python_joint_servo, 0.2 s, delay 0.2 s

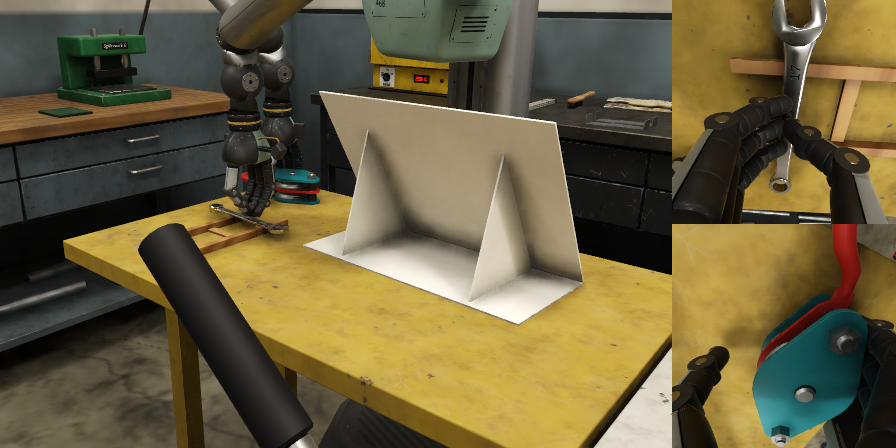R joints 89 28 -120 127 -66 -18 -43, 339 -125 895, 0 0 -100, -67 -74 0, 104, tips 0 -60 145, 23 61 146, 0 61 146, -23 62 146. L joints 90 11 -115 97 -65 -2 15, 463 20 901, -2 -1 -100, 94 34 -2, 0, tips 0 7 144, 23 -3 146, 0 -6 147, -23 -2 146. Torso joints 828. Base. Camera 864 1139 1263, -44 -84 -32, -89 46 0
right.servo_j([1.561, 0.489, -2.090, 2.219, -1.143, -0.313, -0.746])
right.gripper.move(0.104)
right.move_thumb(0.000, -0.060, 0.145)
right.move_index(0.023, 0.061, 0.146)
right.move_middle(0.000, 0.061, 0.146)
right.move_ring(-0.023, 0.062, 0.146)
left.servo_j([1.578, 0.195, -2.003, 1.686, -1.136, -0.027, 0.259])
left.gripper.move(0.000)
left.move_thumb(0.000, 0.007, 0.144)
left.move_index(0.023, -0.003, 0.146)
left.move_middle(0.000, -0.006, 0.147)
left.move_ring(-0.023, -0.002, 0.146)
torso.move(0.828)
base.move(0.000, 0.000, 0.000)

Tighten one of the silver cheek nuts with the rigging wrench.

right.servo_j([1.555, 0.427, -2.063, 2.158, -1.153, -0.281, -0.728])
right.gripper.move(0.089)
right.move_index(0.023, 0.058, 0.147)
right.move_middle(0.000, 0.057, 0.147)
right.move_ring(-0.023, 0.057, 0.147)
left.servo_j([1.573, 0.194, -2.006, 1.682, -1.133, -0.029, 0.256])
left.move_thumb(0.000, -0.007, 0.137)
left.move_index(0.023, 0.004, 0.143)
left.move_middle(0.000, 0.004, 0.143)
left.move_ring(-0.023, 0.004, 0.143)
